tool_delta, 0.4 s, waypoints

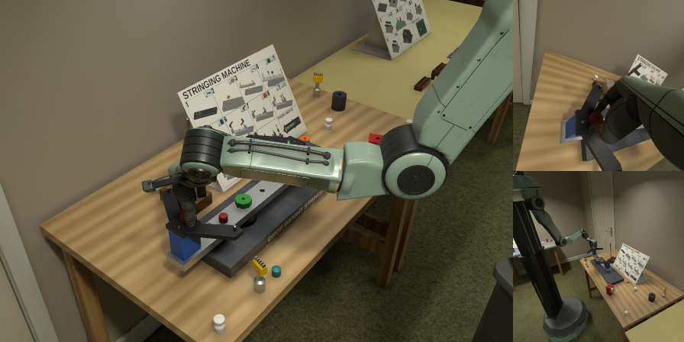R -143 710 816, 0 100 0, -31 0 95, 14, tips 18 33 149, 22 78 150, 8 54 83, -13 51 75. Base. Camera 895, 0 59 81, 100 -1 0

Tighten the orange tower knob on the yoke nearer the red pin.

R500500499500500500505t500497500i501504500m500500499r500500500 B500500500
